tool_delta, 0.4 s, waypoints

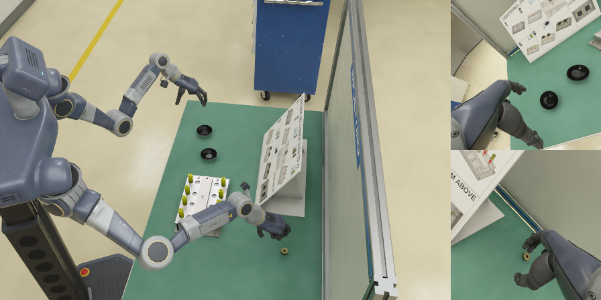R 137 1316 853, -1 100 2, 100 1 9, 52, tips 15 13 124, 24 80 125, 6 80 125, -10 41 66, -22 39 60. L -172 1243 1476, 0 100 0, -100 0 3, 96, tips 15 12 123, 23 -106 124, 6 -106 125, -10 -40 66, -21 -39 60. Base. Camera 1394, -1 72 69, 100 2 0

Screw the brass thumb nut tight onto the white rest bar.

R464542527499498497501t500500500i500500500m500500500r500500500l500500500 L500500500t500500500i499500500m500500500r500500500l500500501 B500500500
